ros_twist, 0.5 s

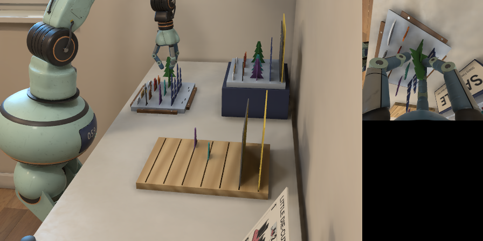R 261 419 106, 8 -1 -100, 100 0 8, 18, tips 0 -35 146, 6 4 144, -7 4 145. Base. Camera 629 -1349 712, -17 89 -43, 98 17 -3

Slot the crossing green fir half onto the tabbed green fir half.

twist: {linear: {x: -0.001, y: -0.001, z: -0.051}, angular: {x: 0.00, y: 0.00, z: -0.02}}
gripper: {position: 0.024}
thumb: {thumb_x: 0.000, thumb_y: 0.000, thumb_z: 0.000}
index: {index_x: 0.000, index_y: 0.000, index_z: 0.000}
middle: {middle_x: 0.000, middle_y: 0.000, middle_z: 0.000}
cmd_vel: {linear: {x: 0.000, y: 0.000}, angular: {z: 0.000}}
